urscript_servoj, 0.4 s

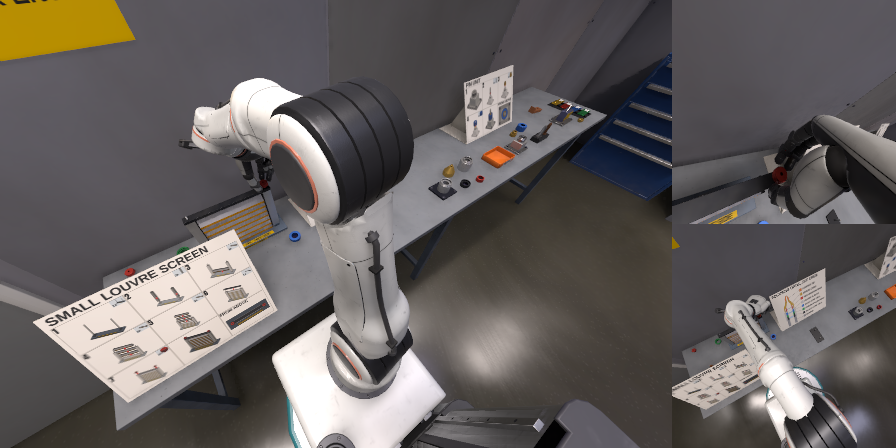R joints -7 8 109 -55 55 63, 637 -19 238, -1 0 -100, 70 -71 -1, 33, tips 22 39 177, 34 94 178, 9 94 178, -14 57 89, -30 55 80. Torso joints 538. Base. Head -34 52. Camera 4 115 778, 51 -34 -79, -56 -83 0
servoj([-0.1273, 0.1474, 1.8976, -0.9679, 0.9513, 1.0919])
rq_move(192)
set_thumb([0.022, 0.039, 0.177])
set_index([0.034, 0.094, 0.178])
set_middle([0.009, 0.094, 0.178])
set_ring([-0.014, 0.057, 0.089])
set_little([-0.030, 0.055, 0.080])
set_torso([0.538])
set_base([0.000, 0.000, 0.0000])
set_head([-0.5922, 0.9068])

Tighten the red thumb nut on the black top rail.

servoj([-0.0077, 0.0626, 1.9970, -0.5782, 0.5860, 0.5060])
set_index([0.034, 0.093, 0.178])
set_ring([-0.014, 0.057, 0.093])
set_little([-0.030, 0.055, 0.084])
set_base([0.000, 0.000, 0.0001])
